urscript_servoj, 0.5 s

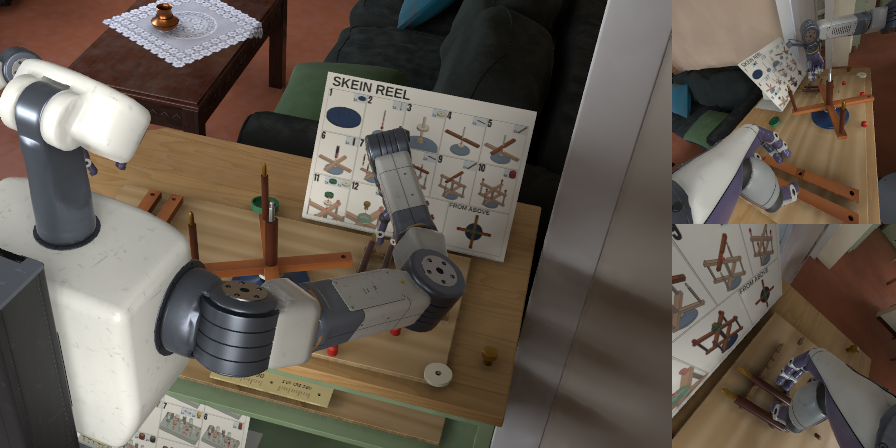R joints 68 31 -64 71 54 -103 114, 641 -239 795, -6 38 -92, 14 -91 -39, 23, tips 15 28 124, 24 66 125, 6 66 125, -10 40 66, -21 39 59. L joints 99 78 -97 115 114 -55 -2, 457 252 931, -22 -27 -94, -78 62 0, 35, tips 15 -22 124, 24 -72 125, 6 -72 126, -10 -40 66, -21 -39 60. Torso joints 592. Base. Camera -631 -614 1928, 72 28 -64, 40 -92 6
servoj([1.1814, 0.5455, -1.1151, 1.2460, 0.9511, -1.7939, 1.9838]) # right
rq_move(194) # right
set_thumb([0.015, 0.028, 0.124]) # right
set_index([0.024, 0.066, 0.125]) # right
set_middle([0.006, 0.066, 0.125]) # right
set_ring([-0.010, 0.040, 0.066]) # right
set_little([-0.021, 0.039, 0.059]) # right
servoj([1.7311, 1.3669, -1.6974, 2.0050, 1.9865, -0.9536, -0.0313]) # left
rq_move(162) # left
set_thumb([0.015, -0.022, 0.124]) # left
set_index([0.024, -0.072, 0.125]) # left
set_middle([0.006, -0.072, 0.126]) # left
set_ring([-0.010, -0.040, 0.066]) # left
set_little([-0.021, -0.039, 0.060]) # left
set_torso([0.592])
set_base([0.000, 0.000, 0.0000])

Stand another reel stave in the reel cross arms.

servoj([1.1671, 0.5350, -1.1248, 1.2295, 0.9331, -1.7742, 1.9856]) # right
rq_move(195) # right
set_little([-0.022, 0.039, 0.059]) # right
servoj([1.7304, 1.3668, -1.6974, 2.0039, 1.9876, -0.9530, -0.0323]) # left
set_middle([0.006, -0.072, 0.125]) # left
set_ring([-0.010, -0.040, 0.065]) # left
set_base([0.000, 0.000, 0.0001])
